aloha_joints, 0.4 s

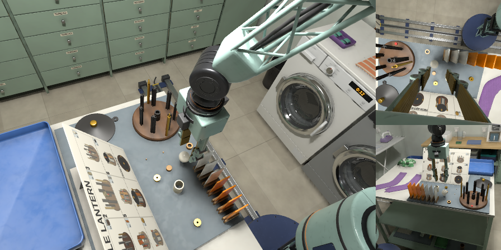R joints 51 31 119 -3 30 -49, 429 -515 995, -2 -2 -100, 0 100 -2, 56. Torso joints 155. Camera 712 -229 1686, -38 -43 -82, -87 48 15
[0.899, 0.542, 2.070, -0.048, 0.526, -0.853, 0.32, 0.155]

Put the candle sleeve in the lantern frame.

[0.791, 0.609, 2.111, -0.006, 0.421, -0.782, 0.32, 0.155]
